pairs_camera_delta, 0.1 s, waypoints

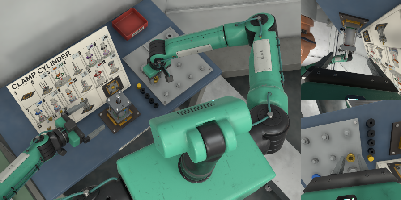R 22 -92 1594, -4 42 90, -77 56 -30, 40. L -217 61 1396, 72 -50 49, -67 -68 29, 110. Base. Camera 1436, 4 -42 -91

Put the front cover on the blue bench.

R: position x=+0 y=-3 z=-5 rotation rx=-0.1 ry=+0.4 rz=+0.1 | L: position x=+0 y=+0 z=+0 rotation rx=-0.4 ry=-0.1 rz=-0.2 | base forward=+0 left=+0 turn_left=+0.0
